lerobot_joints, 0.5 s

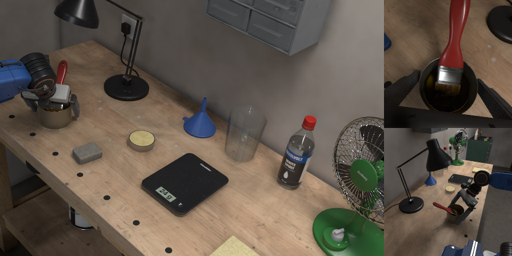R joints 3 -24 119 26 61 -51, 689 8 33, 43 35 -83, 64 -77 1, 128. Camera -15 -1062 932, 65 48 -59, 66 -74 14
{"j1.pos": 3.4, "j2.pos": -23.7, "j3.pos": 119.0, "j4.pos": 25.7, "j5.pos": 61.0, "j6.pos": -51.4, "grip.pos": 100}

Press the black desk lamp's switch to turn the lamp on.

{"j1.pos": 10.6, "j2.pos": -24.1, "j3.pos": 111.1, "j4.pos": 29.9, "j5.pos": 71.9, "j6.pos": -57.3, "grip.pos": 100}
